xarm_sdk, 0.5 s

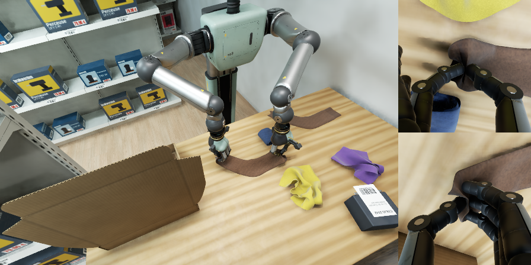R 527 -309 65, 4 3 -100, 77 64 5, 1, tips 0 -7 142, 23 6 145, 0 12 146, -23 6 145. L 630 -41 62, 15 8 -98, 9 -99 -7, 0, tips 0 10 144, 23 -84 142, 0 -8 145, -23 -84 143. Base. Camera 983 -494 805, -65 15 -74, 35 93 -12
right.set_servo_cartesian([526.7, -308.9, 65.4, 177.1, -0.1, 129.8])
right.set_gripper_position(5)
right.move_thumb(0.0, -6.6, 142.3)
right.move_index(23.0, 5.9, 144.5)
right.move_middle(0.0, 11.9, 146.2)
right.move_ring(-23.0, 6.1, 144.5)
left.set_servo_cartesian([630.4, -41.4, 62.4, -175.8, -9.2, 4.2])
left.set_gripper_position(2)
left.move_thumb(0.0, 10.3, 143.9)
left.move_index(23.0, -84.3, 142.3)
left.move_middle(0.0, -7.7, 145.3)
left.move_ring(-23.0, -83.6, 142.5)
base.move(0.0, 0.0, 0.0)

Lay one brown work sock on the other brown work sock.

right.set_servo_cartesian([517.2, -297.4, 108.5, 177.1, -0.1, 129.8])
right.set_gripper_position(3)
right.move_thumb(0.0, -2.0, 140.2)
right.move_index(23.0, 5.7, 144.5)
right.move_middle(0.0, 5.7, 144.0)
right.move_ring(-23.0, 6.3, 145.0)
left.set_servo_cartesian([623.3, -30.8, 106.4, -175.8, -9.2, 4.2])
left.set_gripper_position(0)
left.move_thumb(0.0, 7.4, 142.8)
left.move_index(23.0, -84.2, 142.4)
left.move_middle(0.0, -3.9, 144.0)
left.move_ring(-23.0, -84.0, 142.3)
